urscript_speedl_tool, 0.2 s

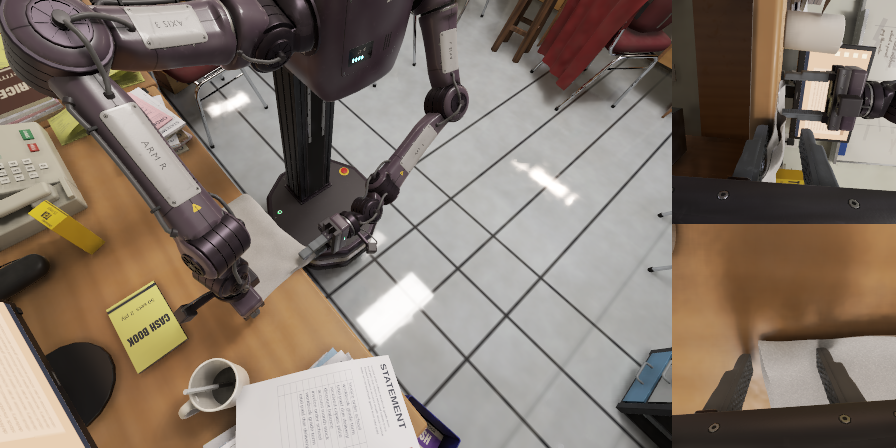R -158 691 176, -2 100 2, -71 -3 70, 60. L -32 701 288, -75 0 -66, 0 -100 0, 29. Camera 712, 5 88 48, 100 -6 0

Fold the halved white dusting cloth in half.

speedl(in_tool([-0.002, -0.001, 0.038, 0.00, 0.00, 0.00]), a=5) # right
rq_move(116) # right
speedl(in_tool([0.001, -0.014, -0.001, 0.01, 0.00, -0.01]), a=5) # left
rq_move(255) # left
